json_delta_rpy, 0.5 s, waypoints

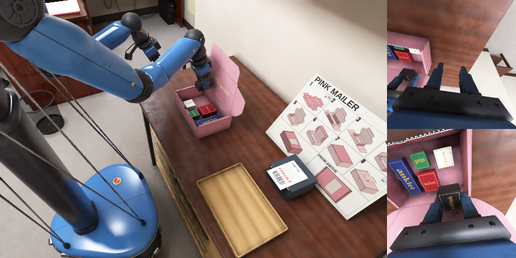R 584 68 120, 24 0 -97, 2 100 0, 44. L 442 224 158, 43 0 -90, 1 100 0, 40. Base. Camera 172 -641 764, 30 58 -76, 90 -43 3

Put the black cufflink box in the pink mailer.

{"right": {"position": {"x": 0.2, "y": -0.6, "z": -70.1}, "rotation": {"roll": -0.5, "pitch": -0.1, "yaw": 0.5}, "grip": 0.41}, "left": {"position": {"x": 0.1, "y": 0.2, "z": -0.1}, "rotation": {"roll": 0.1, "pitch": 0.0, "yaw": 0.1}}, "base": {"forward": -0.1, "left": 0.0, "turn_left": 0.0}}
